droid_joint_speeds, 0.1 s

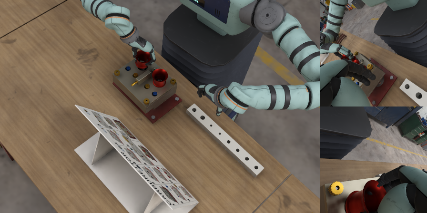R joints 58 41 -37 119 126 -107 -7, 373 -58 949, 11 -1 -99, -46 89 -6, 28, tips 12 20 104, 18 61 105, 3 59 105. L joints 62 87 -45 116 155 -90 -39, 384 243 1002, 1 1 -100, 30 96 1, 72, tips 12 3 104, 18 -82 105, 3 -81 105. Torso joints 221. Base. Camera 1057 512 2143, -42 -29 -86, -65 76 6

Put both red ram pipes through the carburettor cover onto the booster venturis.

[-0.18, -0.04, 0.16, -0.02, -0.01, 0.11, -0.20, 0.84, 0.000, 0.000, 0.000, 0.000, 0.000, 0.000, 0.000, 0.000, 0.000, 0.00, 0.00, 0.00, 0.00, 0.00, 0.00, 0.01, 0.10, 0.000, 0.000, 0.000, 0.000, 0.000, 0.000, 0.000, 0.000, 0.000, 0.000, 0.000, 0.000, 0.00]
